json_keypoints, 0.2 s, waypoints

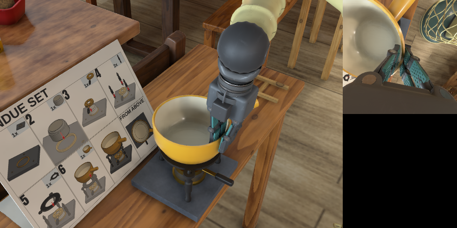R 467 291 189, 8 -1 -100, -100 -1 -8, 11. Camera 216 824 770, 44 -61 -66, -81 -58 0
{"arm": {"points": [457.0, 292.8, 308.9, 482.5, 291.6, 190.6, 451.3, 291.3, 188.0]}}

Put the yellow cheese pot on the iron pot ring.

{"arm": {"points": [456.4, 292.1, 308.8, 494.4, 291.0, 191.5, 438.2, 290.6, 186.8]}}
